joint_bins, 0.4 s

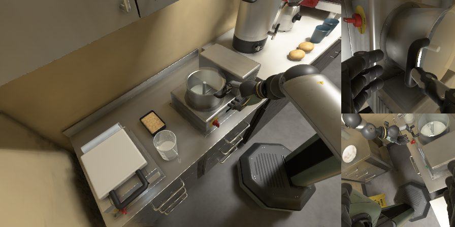R joints 39 94 54 144 -84 68 -113, 235 -238 616, 44 52 -73, 44 -84 -32, 126, tips 0 -75 145, 23 74 147, 0 74 147, -23 74 147. L joints 85 35 -98 123 -47 -35 -61, 510 -25 244, 47 -47 -75, 52 -53 67, 38, tips 0 27 145, 23 -28 147, 0 -28 146, -23 -28 147. Torso joints 913. Camera 645 444 781, 17 -56 -81, -98 -12 -13

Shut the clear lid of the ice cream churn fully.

128 128 128 128 128 128 128 255 128 128 128 128 128 128 128 128 128 128 128 128 126 128 127 127 131 126 124 79 128 129 128 128 128 128 128 128 128 128 128 128 128
